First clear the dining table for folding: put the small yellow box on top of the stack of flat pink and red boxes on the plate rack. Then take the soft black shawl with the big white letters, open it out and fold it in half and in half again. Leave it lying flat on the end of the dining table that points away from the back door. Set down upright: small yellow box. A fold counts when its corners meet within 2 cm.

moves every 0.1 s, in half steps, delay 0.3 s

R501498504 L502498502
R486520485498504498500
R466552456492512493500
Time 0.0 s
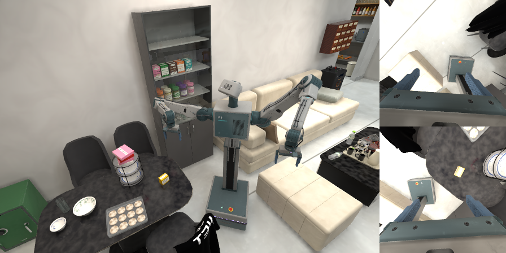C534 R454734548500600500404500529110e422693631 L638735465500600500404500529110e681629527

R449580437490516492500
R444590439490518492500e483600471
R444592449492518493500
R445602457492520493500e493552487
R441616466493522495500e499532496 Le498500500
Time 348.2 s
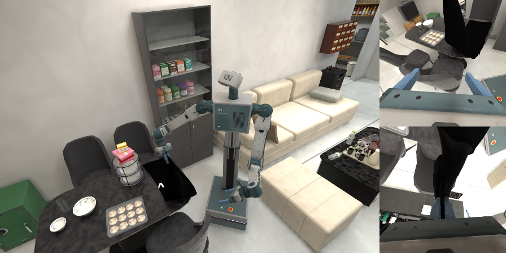C534 R447746497529583452572515568008e430747602 L536775440421556524546529584110e607775508

R435480531513520512500
R435488533517520511500
R439502540518520508500
R444516543522520505500
R453532547524518505500
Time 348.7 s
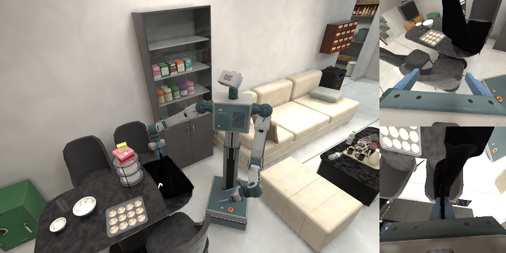C534 R432741502516589457579515559008e425737605 L536775440421556524546529584110e607775508

R464542549523518503500
R471550547523516501500
R476552548523516501500
R478552548524516499500
R478552548524518499500
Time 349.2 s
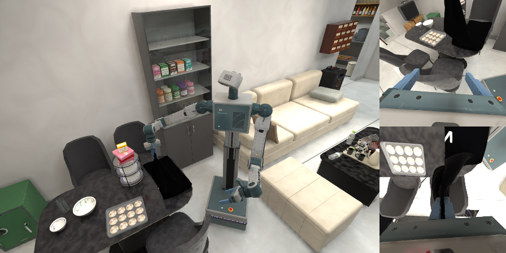C534 R421747511507595470586509550008e423732610 L536775440421556524546529584110e607775508

R475552546522518497500
R475552546520520500500
R473550547520520500500
R473548547518520500500
R473548545518520498500
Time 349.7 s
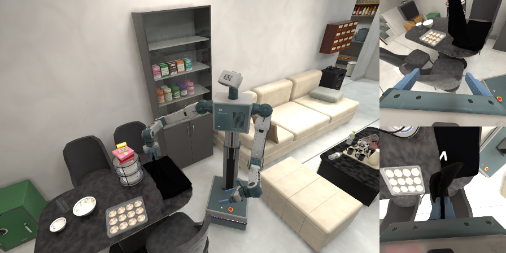C534 R415760521505599486592501540008e424732614 L536775440421556524546529584110e607775508

R473548545518520498500
R473548545516520499500
R475546544516520500500
R483530533
R494512518506508501500
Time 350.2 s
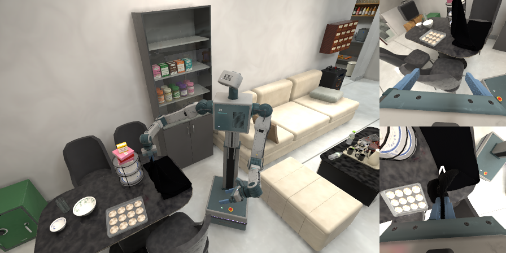C534 R408771530505600499596495526008e424732618 L536775440421556524546529584110e607775508

hold
L504498501
hold
hold
hold
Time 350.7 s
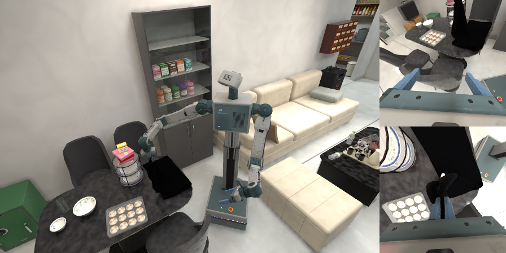C534 R405777535505600505598494519008e425733620 L536775440421556524546529584110e607775508

hold
hold
hold
hold
hold
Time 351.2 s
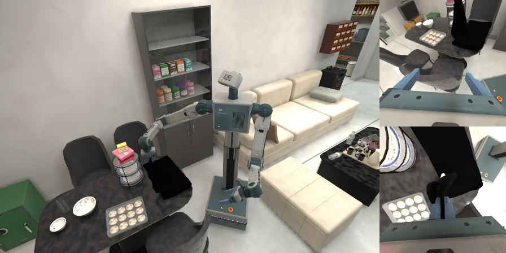C534 R405777535505600505598494519008e425733620 L536775440421556524546529584110e607775508

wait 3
R489510505500506502500
R475522506499510506500
R463532508498512509500
R459534509498512511500
R457534509498512511500
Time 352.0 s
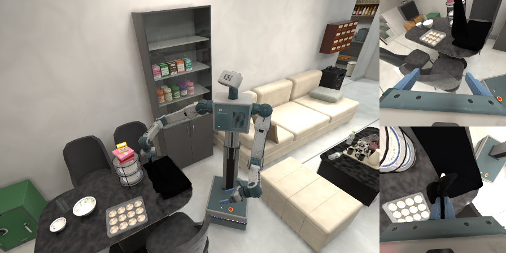C534 R405777535505600505598495518008e425733620 L536775440421556524546529584110e607775508

R457532509496512511500
R457530507496512511500
R457530507496512511500
R456530506497512513500
R458532505497510513500
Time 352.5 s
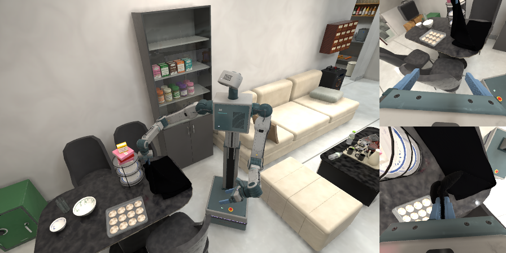C534 R395786536499600503599501510008e426736620 L536775440421556524546529584110e607775508

R460534505497508515500
R464536506497506515500
R469540509499504515500
R475544509500502516500
R480546513501500516500
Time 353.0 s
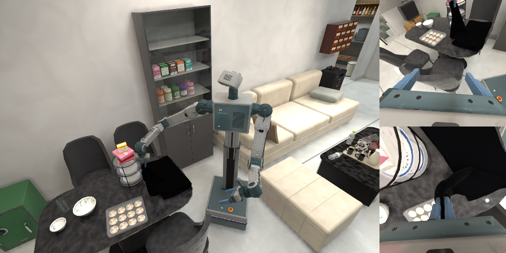C534 R385793537491600501600509503008e428739619 L536775440421556524546529584110e607775508

R487544513503498516500
R492530512
R497514507
hold
R502496502499500504500
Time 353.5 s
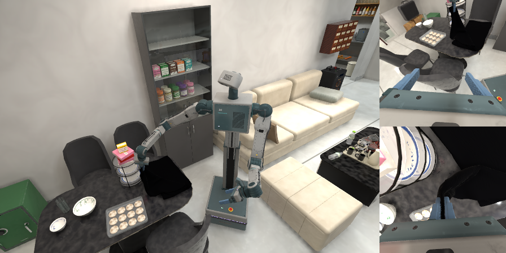C534 R380803538482598501598518502008e431745619 L536775440421556524546529584110e607775508

hold
hold
hold
R505478497
R508460492498500500500
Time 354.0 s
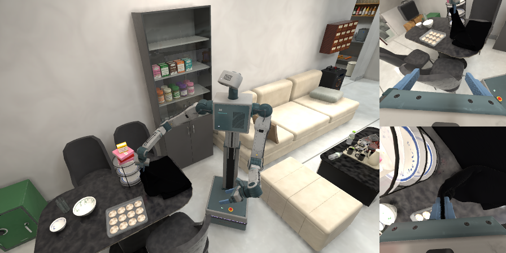C534 R379806539478598502598522502008e432747619 L536775440421556524546529584110e607775508

R510446488498500498500
R511444485498500498500
R511444485498500498500
R511444485496498501500
R511444485496496501500
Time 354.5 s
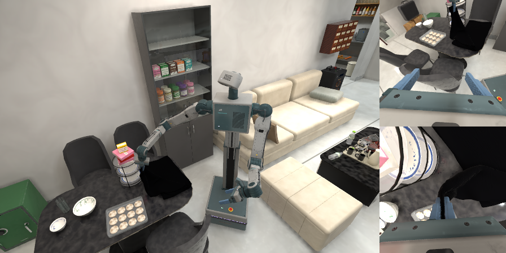C534 R380801538479598501598521502008e431744620 L536775440421556524546529584110e607775508

R511444485
R513444485498496500500
R511448485498496502500
R508462490498496502500
hold
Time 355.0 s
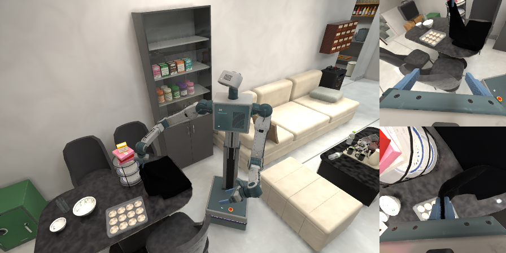C534 R381790534480598498598520503008e428739619 L536775440421556524546529584110e607775508

hold
hold
hold
hold
hold
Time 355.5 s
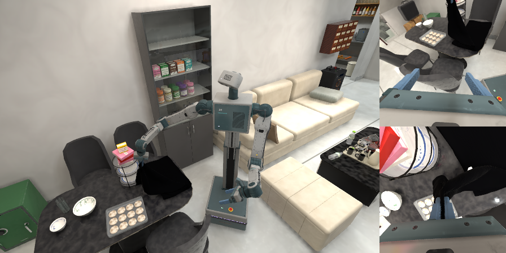C534 R383784532480598497598521505008e427737618 L536775440421556524546529584110e607775508

hold
hold
hold
hold
hold
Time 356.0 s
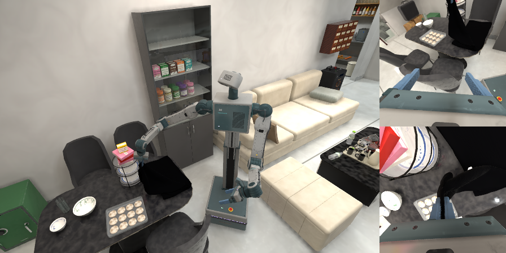C534 R383784532480598497598521505008e427737618 L536775440421556524546529584110e607775508

hold
hold
hold
hold
hold
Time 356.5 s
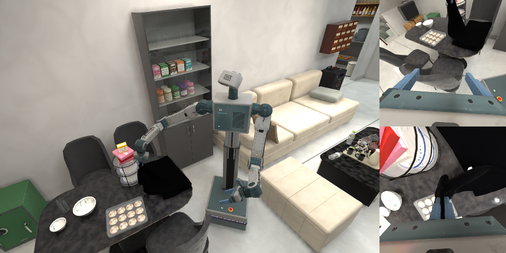C534 R383784532480598497598521505008e427737618 L536775440421556524546529584110e607775508

hold
hold
hold
hold
hold
